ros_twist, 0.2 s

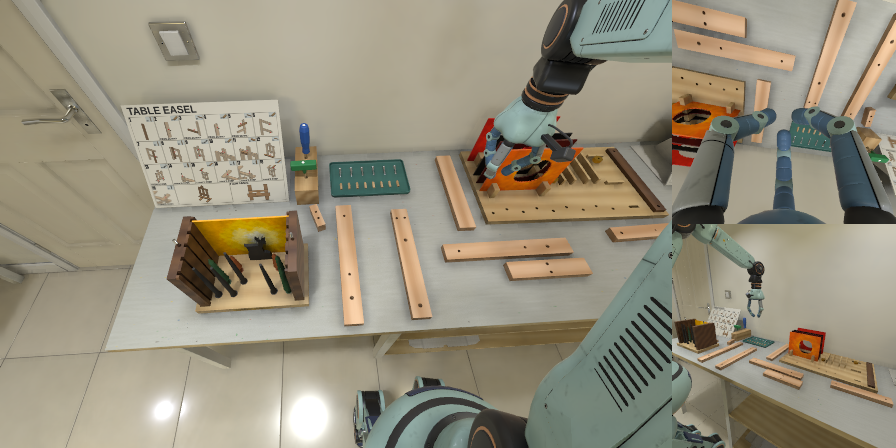R 472 -94 312, 0 -1 -100, 22 98 -1, 22, tips 0 -19 147, 16 9 146, -16 9 146. Base. Camera 41 213 742, 54 3 -84, 5 -100 0

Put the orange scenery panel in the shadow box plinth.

twist: {linear: {x: 0.000, y: 0.000, z: 0.000}, angular: {x: 0.00, y: 0.00, z: 0.00}}
gripper: {position: 0.021}
thumb: {thumb_x: 0.000, thumb_y: 0.000, thumb_z: 0.000}
index: {index_x: 0.000, index_y: 0.000, index_z: 0.000}
middle: {middle_x: 0.000, middle_y: 0.000, middle_z: 0.000}
cmd_vel: {linear: {x: 0.018, y: -0.171}, angular: {z: 0.02}}
